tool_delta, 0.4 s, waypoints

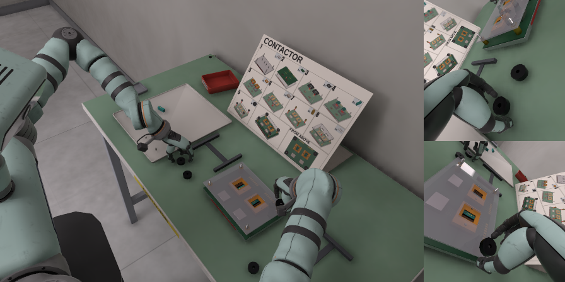R 183 728 503, 0 100 -1, -26 1 96, 24, tips 13 14 104, 13 64 105, 5 37 62. L -98 773 697, 0 100 0, -100 0 -2, 26, tips 13 -13 105, 12 -66 106, 5 -37 62. Base. Camera 1647, 0 70 71, 100 0 0

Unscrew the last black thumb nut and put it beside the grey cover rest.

R501500500499501580499t500500500m500500500 L500500500500500500499t500500500i500501500m500500500 B500500500
